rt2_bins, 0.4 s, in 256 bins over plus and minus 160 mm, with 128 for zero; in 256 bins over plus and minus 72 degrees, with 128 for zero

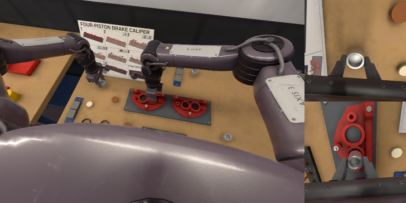R 431 71 94, 0 0 -100, 100 0 0, 35. L 491 405 38, 0 0 -100, -100 0 0, 41. Base. Camera 117 15 697, 42 8 -90, 19 -98 0

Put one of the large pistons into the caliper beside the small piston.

0 128 129 117 128 128 128 195 128 128 128 128 128 128 181 128 128 128
